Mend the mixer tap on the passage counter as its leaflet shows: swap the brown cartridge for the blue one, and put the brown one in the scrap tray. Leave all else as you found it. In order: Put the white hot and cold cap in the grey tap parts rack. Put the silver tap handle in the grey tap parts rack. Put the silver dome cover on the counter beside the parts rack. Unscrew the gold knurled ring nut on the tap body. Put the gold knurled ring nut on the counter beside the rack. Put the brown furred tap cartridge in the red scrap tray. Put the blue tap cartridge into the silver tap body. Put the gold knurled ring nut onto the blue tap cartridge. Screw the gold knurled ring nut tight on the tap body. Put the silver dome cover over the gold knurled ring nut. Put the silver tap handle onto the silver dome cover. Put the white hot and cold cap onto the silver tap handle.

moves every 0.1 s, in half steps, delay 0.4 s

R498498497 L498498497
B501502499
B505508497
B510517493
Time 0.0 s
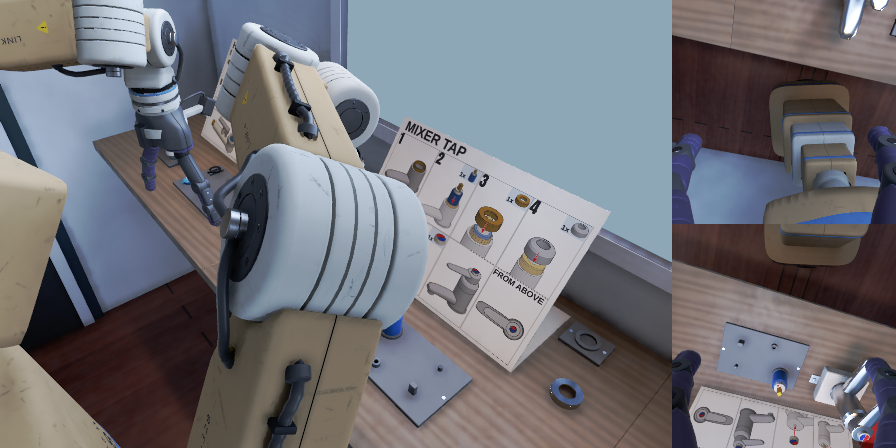C538 R500607354500600500419500559126t500426646i500574647e497543299 L441603395500600500580500440126t500575646i500426647e390541374

L496500505 B515525489
B520533486
B525540484
B529545481
B532551479
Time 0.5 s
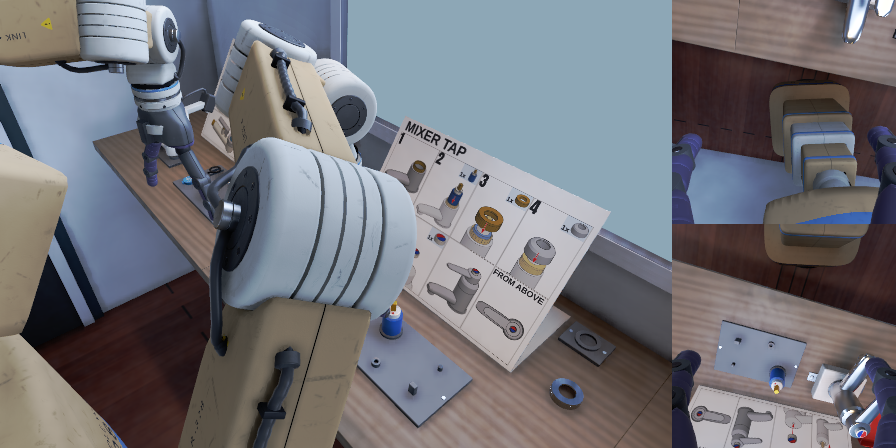C538 R498607359500600500421500561126t500426646i500574647e494543304 L441603402500600500579500439126t500575646i500426647e389541381

B534554478
B536558476
B536558476
B537559476
B537558476
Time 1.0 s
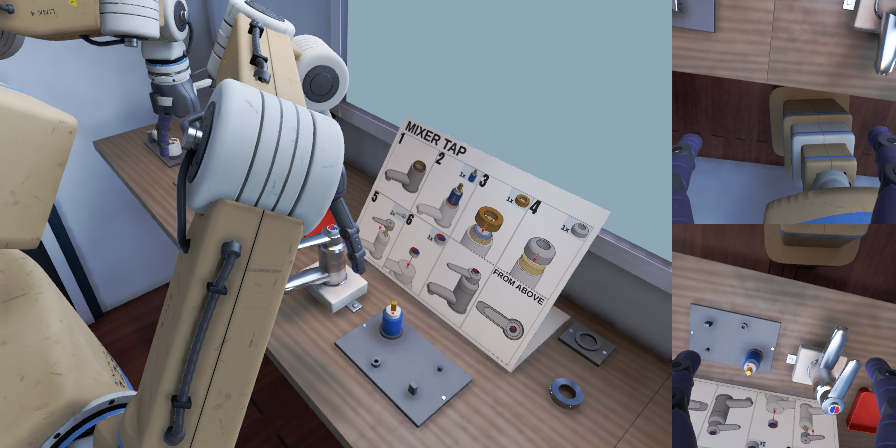C538 R492607381500600500425500566126t500426646i500574647e484543326 L438603427500600500574500433126t500575646i500426647e385541411

B535556476
B532552478
B529547481
B526541483
B521534486
